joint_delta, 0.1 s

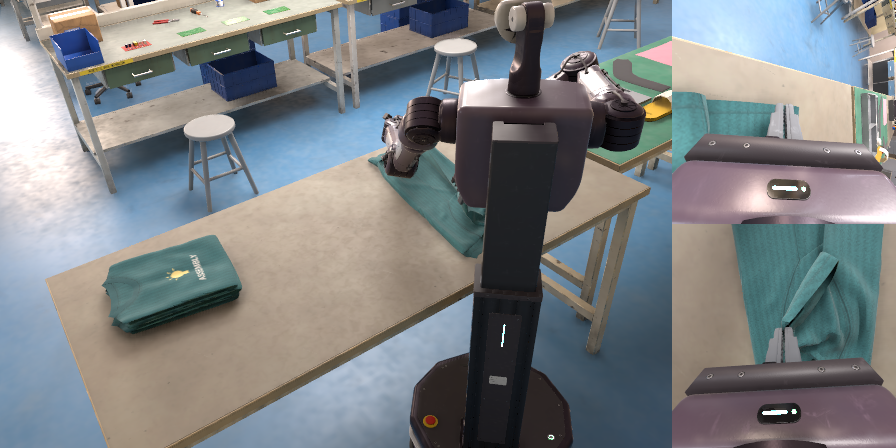R joints 94 -7 -111 114 -60 -23 -7, 280 128 94, 20 26 -95, 57 -81 -10, 3. L joints 35 17 1 48 -27 -29 -112, 760 334 42, 76 -12 -64, 43 -63 64, 2. Torso joints 760. Base. Camera -1311 103 1147, 78 22 -58, 21 -97 -8

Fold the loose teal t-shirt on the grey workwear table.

R478439480456482483521503 L499500509480499533498499 B500500500
